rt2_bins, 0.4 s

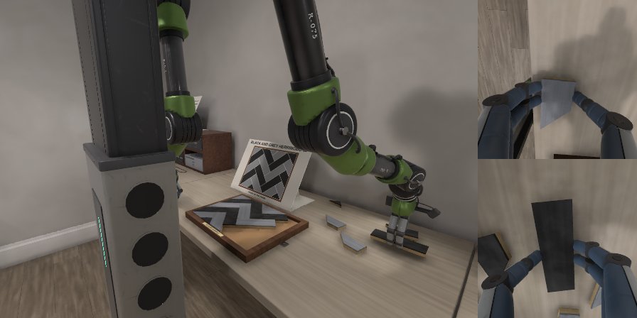R 569 -313 832, -3 0 -100, -100 -7 3, 43, tips 0 -30 145, 12 30 147, -12 30 147. L 141 472 820, -3 0 -100, 100 -2 -3, 43, tips 0 30 145, 12 -30 146, -12 -30 147. Base. Camera -217 -501 1235, 61 76 -21, 78 -62 -1

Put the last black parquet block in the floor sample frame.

0 123 133 161 129 129 142 198 128 128 128 128 128 128 128 128 128 128 128 128 128 128 128 198 128 128 128 128 128 128 128 128 128 128 128 128
